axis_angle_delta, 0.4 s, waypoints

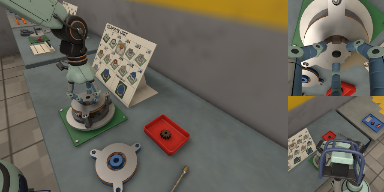R 299 201 100, 0 0 -100, 95 33 0, 36, tips 0 -25 146, 23 14 146, -23 13 146. Base. Camera 350 -281 465, 28 73 -62, 94 -33 3

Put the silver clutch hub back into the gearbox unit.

position: 0.0 0.0 -0.7; rotation: 0.65 -0.76 -0.05 0.1; gripper: 2.2; thumb: 0.0 3.2 -1.8; index: -3.9 -2.3 -3.0; middle: 3.8 -2.2 -2.9
